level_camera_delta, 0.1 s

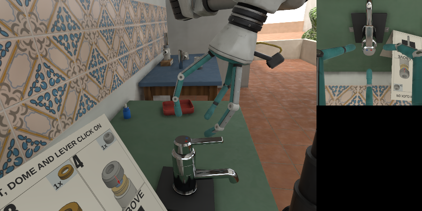R 73 210 403, -38 92 8, -63 -20 -75, 76, tips 0 -45 200, 38 22 199, -38 22 199. Base. Camera 426, -3 39 92, 100 8 0

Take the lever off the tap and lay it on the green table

R478518505498500493489t500502500i498499500m502499500 B500500500
